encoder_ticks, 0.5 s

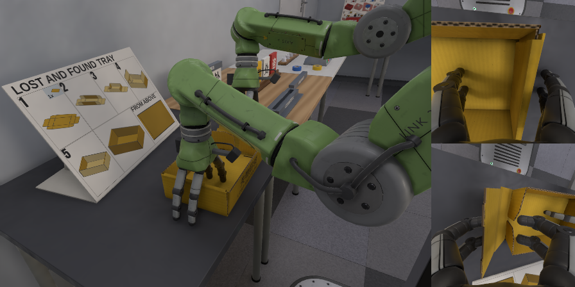R joints 6 -38 87 48 62 -129 -57, 409 -163 842, -8 27 -96, -17 94 28, 44, tips 18 -30 130, 18 30 130, -18 30 130, -18 -32 131. L joints -19 -15 33 86 133 130 63, 409 87 774, 1 0 -100, -3 100 0, 126, tips 19 74 147, 18 -75 146, -18 -74 146, -18 74 147. Torso joints 712. Base. Camera 146 481 1169, 43 -76 -49, -88 -46 -5
2112,1612,3037,2596,2756,578,1398,44,18,-30,130,18,30,130,-18,30,130,-18,-32,131,1837,1876,2421,3029,3560,3529,2766,126,19,74,147,18,-75,146,-18,-74,146,-18,74,147,712,0,0,2048

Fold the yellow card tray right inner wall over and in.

1918,1562,3071,2640,2645,673,1611,44,18,-30,130,18,29,130,-18,29,130,-18,-29,130,1810,1887,2408,3004,3524,3520,2792,117,18,74,147,18,-64,150,-18,-71,148,-18,74,147,711,0,0,2048
